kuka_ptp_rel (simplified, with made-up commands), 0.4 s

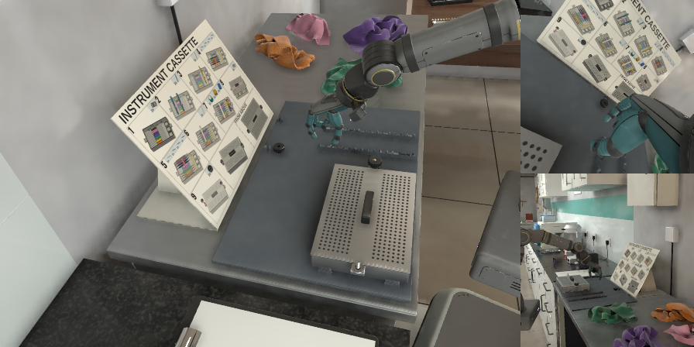R joints -4 11 17 102 -24 34 33, 525 140 88, 0 0 -100, 100 4 0, 22, tips 13 15 104, 13 64 106, 5 36 62. Torso joints 481. Base. Camera 189 779 642, 48 -57 -67, -82 -56 -11

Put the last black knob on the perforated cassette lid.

PTP_REL {A1 -0.76, A2 13.70, A3 -0.51, A4 -19.07, A5 -0.52, A6 5.37, A7 -3.84}
GRIP(22.3)
